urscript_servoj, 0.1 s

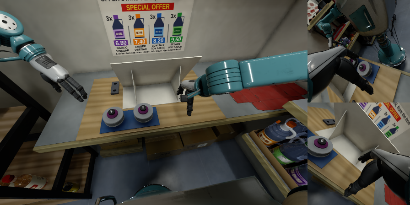R joints 111 55 -109 138 54 -77 90, 416 -191 173, 0 0 -100, 100 -1 0, 96, tips 15 -12 123, 24 105 125, 6 106 125. L joints 106 45 -97 72 134 -94 -91, 479 249 233, 0 0 -100, 50 86 0, 96, tips 15 12 123, 24 -106 124, 7 -106 125. Torso joints 354. Base. Camera 129 -13 527, 65 -11 -75, -16 -99 0
servoj([1.9430, 0.9600, -1.9034, 2.4130, 0.9426, -1.3397, 1.5727]) # right
rq_move(0) # right
set_thumb([0.015, -0.012, 0.123]) # right
set_index([0.024, 0.105, 0.125]) # right
set_middle([0.006, 0.106, 0.125]) # right
servoj([1.8463, 0.7808, -1.7003, 1.2577, 2.3446, -1.6372, -1.5925]) # left
rq_move(0) # left
set_thumb([0.015, 0.012, 0.123]) # left
set_index([0.024, -0.106, 0.124]) # left
set_middle([0.007, -0.106, 0.125]) # left
set_torso([0.354])
set_base([0.000, 0.000, 0.0000])

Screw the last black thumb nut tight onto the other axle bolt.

halt
